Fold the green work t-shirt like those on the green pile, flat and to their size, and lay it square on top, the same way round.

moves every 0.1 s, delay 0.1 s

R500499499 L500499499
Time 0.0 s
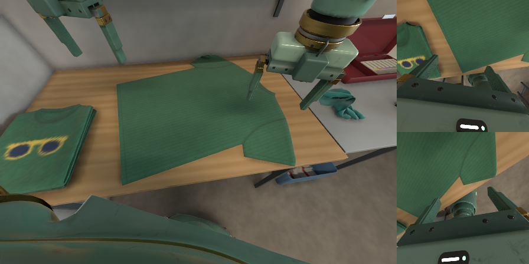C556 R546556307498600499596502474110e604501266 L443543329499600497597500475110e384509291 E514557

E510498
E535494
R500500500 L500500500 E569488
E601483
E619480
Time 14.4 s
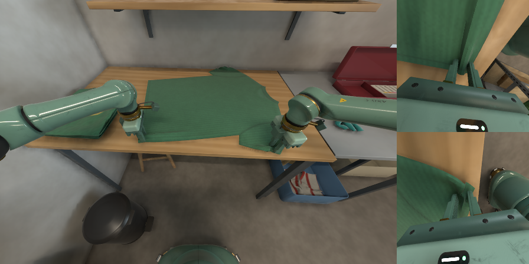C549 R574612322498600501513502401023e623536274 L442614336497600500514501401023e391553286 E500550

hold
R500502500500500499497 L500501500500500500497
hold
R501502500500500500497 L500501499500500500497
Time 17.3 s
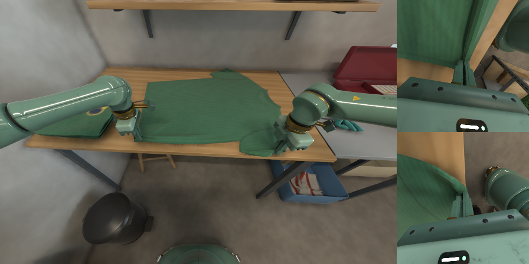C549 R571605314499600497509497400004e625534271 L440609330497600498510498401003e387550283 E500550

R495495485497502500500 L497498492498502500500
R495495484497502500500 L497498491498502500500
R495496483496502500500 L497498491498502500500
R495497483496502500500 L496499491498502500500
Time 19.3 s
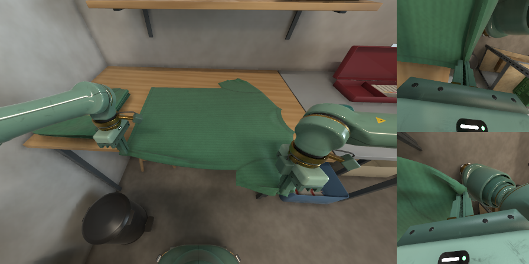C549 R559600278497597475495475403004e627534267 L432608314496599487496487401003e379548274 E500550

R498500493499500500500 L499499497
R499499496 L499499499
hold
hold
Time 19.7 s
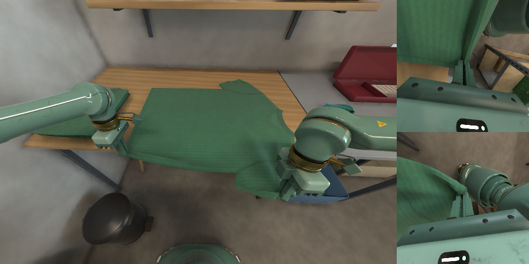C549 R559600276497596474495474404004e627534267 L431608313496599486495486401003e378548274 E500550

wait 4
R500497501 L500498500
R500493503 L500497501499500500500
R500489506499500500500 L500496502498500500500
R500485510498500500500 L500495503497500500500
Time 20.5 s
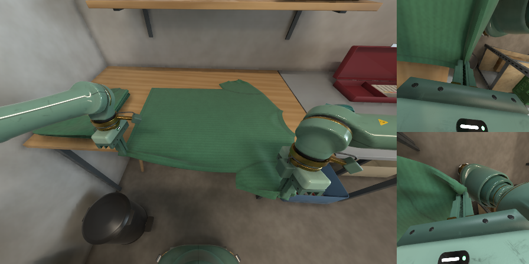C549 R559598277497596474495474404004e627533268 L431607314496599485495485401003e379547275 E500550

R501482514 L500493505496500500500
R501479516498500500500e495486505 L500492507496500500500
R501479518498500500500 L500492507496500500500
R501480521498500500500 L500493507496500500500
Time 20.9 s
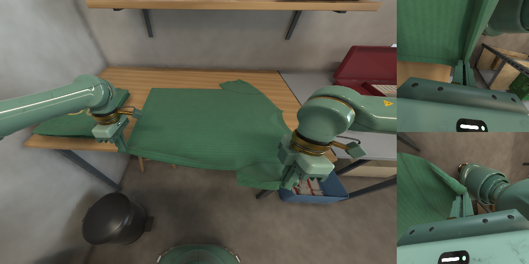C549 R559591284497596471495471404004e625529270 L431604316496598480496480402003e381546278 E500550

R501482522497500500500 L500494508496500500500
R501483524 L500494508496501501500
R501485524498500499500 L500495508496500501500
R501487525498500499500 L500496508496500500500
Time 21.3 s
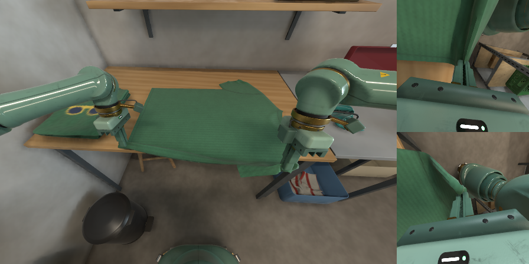C549 R559584293497595468495468405004e621525274 L431602320496597474495474404003e385544282 E500550

R501487527497500500500 L500497509495500500500
R501488529 L500497509495500500500
R502489531498500500500 L500496510495500501500
R501489533498500500500 L500496510496500500500
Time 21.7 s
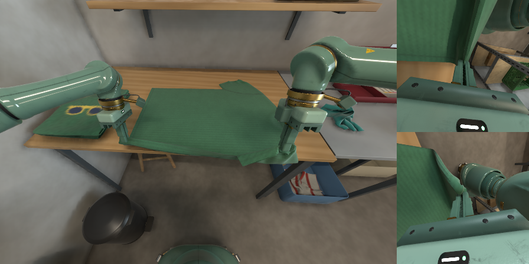C549 R560579305497593464495464407004e616521280 L431601324496594467496467406003e389543286 E500550

R501490535497500500500 L500497510496500500500
R501491536 L500499510495500500500
R501493533498500499500 L501499510496500501500
R501495528 L501498508497500501500
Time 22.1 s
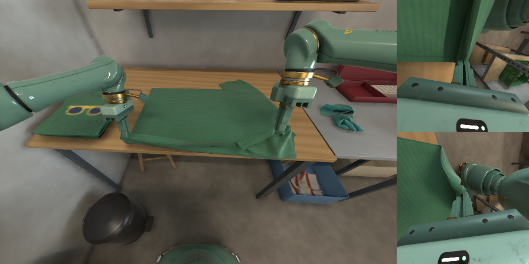C549 R560575320496592461495461408004e606518287 L431600328496592461496461408003e395543290 E500550

R501497520499500500500 L500498505498500500500
R501498513 L500499503498500500500
R501499507 L499499502
hold
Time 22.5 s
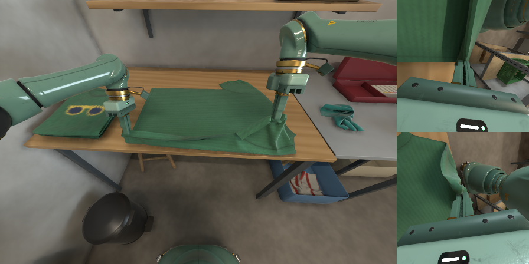C549 R561574328496591459495459409004e601518290 L431600331495591458496458409003e398542292 E500550

R500500499
hold
hold
hold
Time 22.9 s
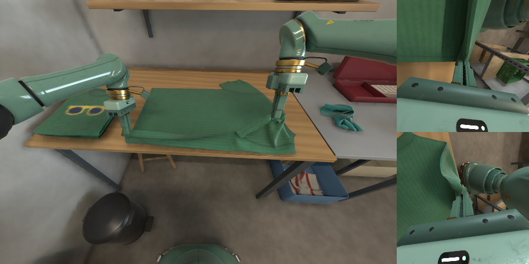C549 R561574329497591459495459409004e601518290 L431599331495591458496458409003e398542292 E500550

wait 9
L500500498
R500499497 L501500497 B502500501
R501499495 L501499496 B503500501
R501500495 L500499496 B504500501
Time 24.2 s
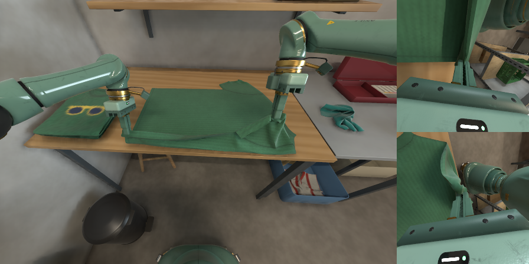C549 R561574328497591459495459409004e602518290 L432600330495591458496458409003e397542292 E500550

R501500494 L500499494 B505500501
R501499492 L501499493 B507500501
R501499491 L501500492 B508500501
R501500490499501500500 L501500492499501500500 B509499501
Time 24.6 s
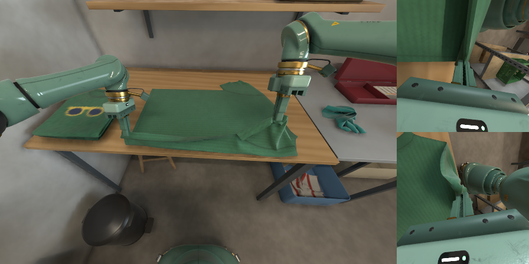C549 R561574325497591460495459409004e604518288 L432600327495591458496458409003e395542290 E500550

R501499489 L501499490 B510499501
R502499488 L502499489 B511500502
R501499487500500500500 L501500488 B512500502
R501499485 L501500488 B513500502
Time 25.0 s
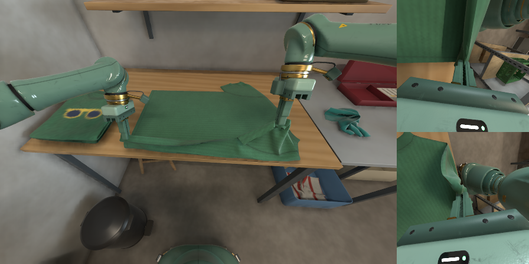C549 R562574320496591459494459409004e608518286 L432600323495591458495458410003e393542289 E500550

R502500485 L502499487500501499500 B514500502
R502500484500501500500 L502499486 B514500502
R501499483 L501500486 B515500503
R502499482 L501500485 B516500503
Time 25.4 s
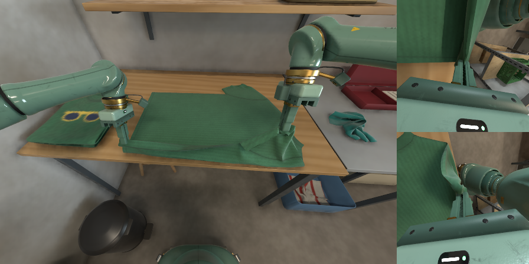C549 R562574314496591460493460409004e612519282 L433600318495591458494458409003e389542286 E500550

R502499483 L502499485 B516500502
R502499482499501500500 L502499484499501500500 B517500502
R501499481 L502499483 B517499503
R501500481 L502500483 B518499503
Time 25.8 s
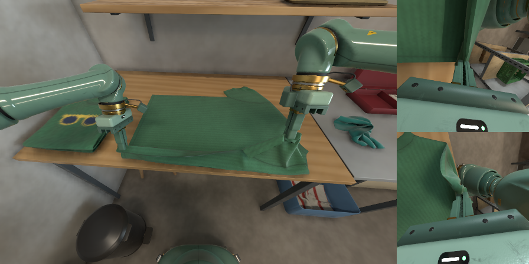C549 R563574306496591460493459409004e617520278 L434600311495591458493458410003e386542283 E500550

R502500481 L502500483 B518500503
R502499480 L502499483500501500500 B518500503
R501499480500501500500 L501499483 B517500503
R502499480 L502499483 B518500503
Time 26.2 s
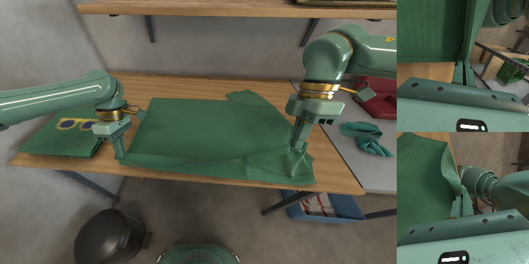C549 R564574298496591460492460409004e621521273 L435600304494591458493458410003e383542280 E500550

R502499481 L502499483 B518500503
R501500482499501500500 L501500484 B518500503
R501500481 L501500484499501500500 B517500502
R502499481 L501499484 B516499502
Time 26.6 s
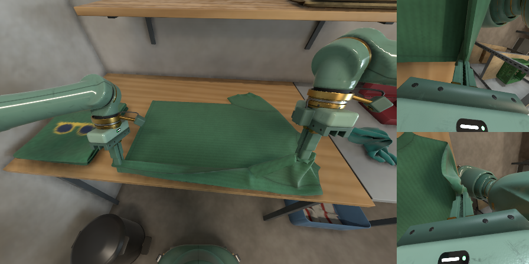C549 R565574291495591460491459409004e625522269 L435600298494591458492458410003e381542278 E500550

R502499482 L502499484 B516499503
R501499483 L502499485 B516500503
R500499484 L501500486500501500500 B515500502
R501499484 L501500486 B515500502
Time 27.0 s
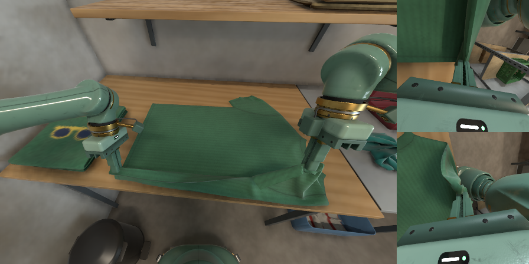C550 R565574284495591460491459409004e627524265 L436600292493591458491458410003e379542275 E500550

R502500484500501500500e505500491 L502499486 B514500502
R501500486e505499491 L501499488 B513500502
R500499486 L500499488 B512500502
R501499487 L501500489 B511500502
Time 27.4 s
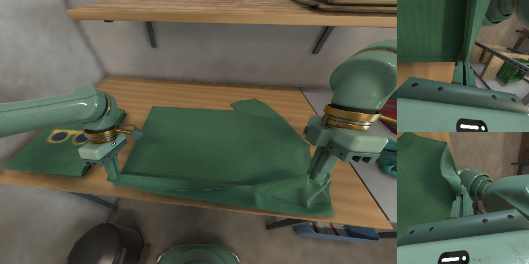C549 R566574278495591460490459409004e629524261 L436600287493591458491458410003e377542274 E500550

R501499489 L501500490 B510500502
R501499490499501500500 L501499492500501500500 B509500502
R500500491 L500499493 B508500501
R500500492 L500500493 B507500501
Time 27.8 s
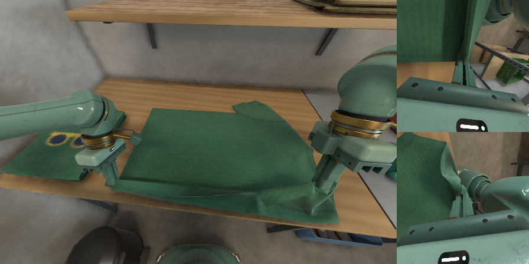C549 R566574274495591459489459409004e631525259 L437600283493591459490458410003e377542273 E500550

R501500493 L500500494 B506500501
R501499495 L500499495 B505500501
R500499496 L501499496 B504500500
hold
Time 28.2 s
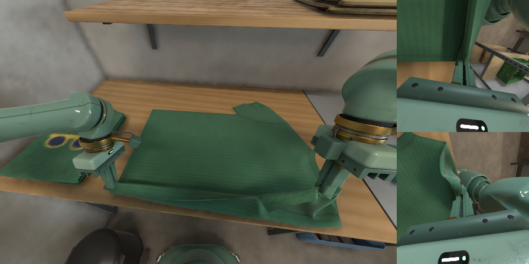C549 R566574272495591459489459409004e631526258 L437600281493591459490458410003e376542272 E500550

R500500498 L500500499
hold
hold
hold
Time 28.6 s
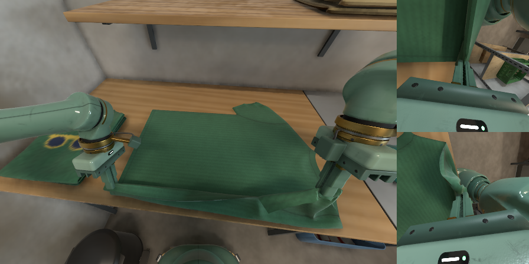C549 R566574271495591459489459410004e632526257 L437600281493591459490458410003e376542272 E500550

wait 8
R501501504 L500500501
R501502510499500500500 L500500502499500500500
R502504517498500500500 L501501504497500500500
R502506523497500500500 L501502506497500500500
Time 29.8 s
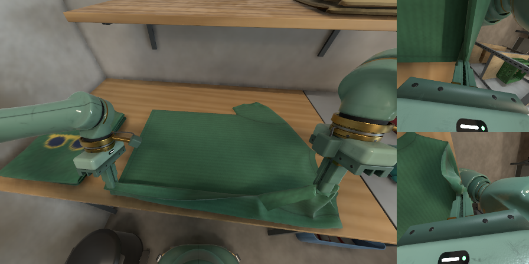C549 R566575275495591458489457410004e630526260 L437600282493590457490456410003e377542273 E500550

R503509528496500500500 L501502508496500501500
R503511531496500500500 L501502508496500501500
R504513531497500501500 L501503509496500501500
R504515531497500501500 L501504508496500500500
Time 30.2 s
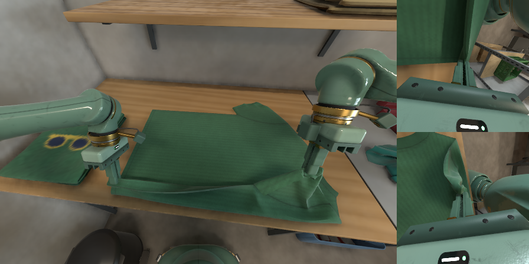C549 R568579288494588452490452413004e626526268 L438601286492587452491451413003e380543276 E500550

R503516529497500500500 L501504508496500500500
R502516527497500500500 L501504508496500500500
R503518525496500500500 L501505508495500501500
R503519523495500501500 L501505507495500501500
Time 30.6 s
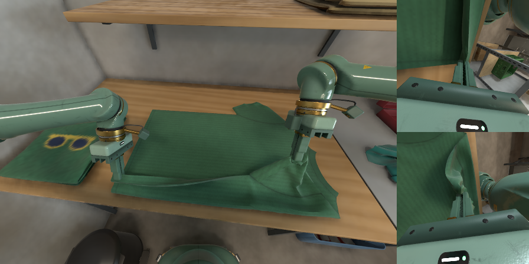C549 R569587300494585447490447416004e620527276 L438603289492584446491446417003e383544280 E500550

R503521522495500501500 L501505507495500501500
R502522521495500500500 L500506507495500500500
R502524520495500500500 L501507506494500500500
R502526518495500500500 L501507505494500501500
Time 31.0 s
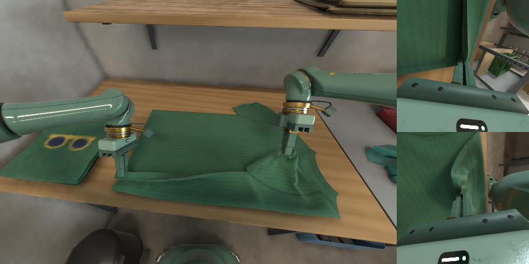C549 R570596309493580440490440421004e612531285 L438606292491579440492439421003e387545283 E500550

R502525515495500501500 L501506505495500501500
R502521512496500501500 L500505504496500501500
R501516509498500500500 L499504502497500500500
R500511505499500500500 L500503501498500500500
